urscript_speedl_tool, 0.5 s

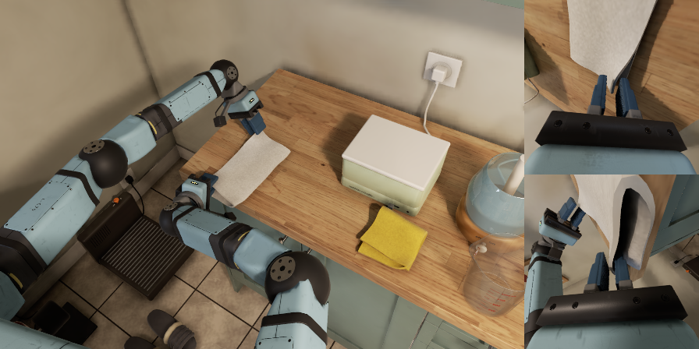R -226 884 703, 30 36 88, -20 93 -31, 13. L -105 875 878, 40 87 -30, -69 50 52, 18. Camera 1775, -8 77 63, 99 10 0

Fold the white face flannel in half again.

speedl(in_tool([0.059, -0.011, -0.124, -0.03, -0.04, 0.09]), a=5) # right
rq_move(156) # right
speedl(in_tool([0.016, -0.017, -0.091, -0.02, -0.01, 0.03]), a=5) # left
rq_move(195) # left
